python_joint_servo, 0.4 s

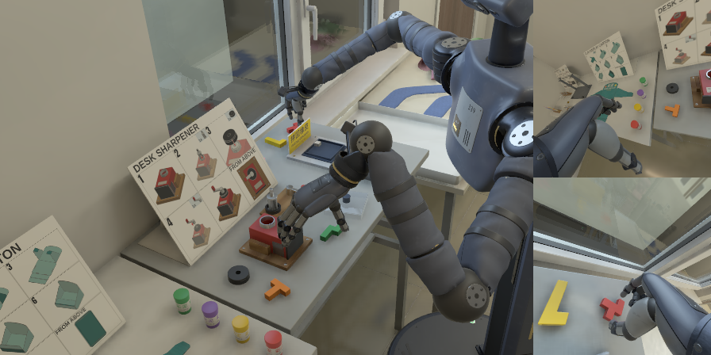R joints 82 85 -107 92 45 -62 96, 454 -631 898, 1 -3 -100, 37 -93 3, 30, tips 15 15 124, 15 77 126, 6 43 74, -10 40 66, -21 40 59. L joints 52 40 -19 120 47 -114 36, 513 261 1130, 0 0 -100, -100 0 0, 96, tips 15 12 123, 21 -106 124, 4 -106 125, -13 -107 122, -28 -104 102. Torso joints 733. Base. Camera 615 1111 1832, -2 -83 -55, -99 8 -8
right.servo_j([1.439, 1.481, -1.872, 1.607, 0.785, -1.086, 1.678])
right.gripper.move(0.030)
right.move_thumb(0.015, 0.015, 0.124)
right.move_index(0.015, 0.077, 0.126)
right.move_middle(0.006, 0.043, 0.074)
right.move_ring(-0.010, 0.040, 0.066)
right.move_little(-0.021, 0.040, 0.059)
left.servo_j([0.900, 0.700, -0.323, 2.096, 0.825, -1.992, 0.625])
left.gripper.move(0.096)
left.move_thumb(0.015, 0.012, 0.123)
left.move_index(0.021, -0.106, 0.124)
left.move_middle(0.004, -0.106, 0.125)
left.move_ring(-0.013, -0.107, 0.122)
left.move_little(-0.028, -0.104, 0.102)
torso.move(0.733)
base.move(0.000, 0.000, 0.000)

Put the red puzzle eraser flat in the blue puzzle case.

right.servo_j([1.412, 1.452, -1.882, 1.578, 0.782, -1.060, 1.692])
right.move_little(-0.022, 0.040, 0.059)
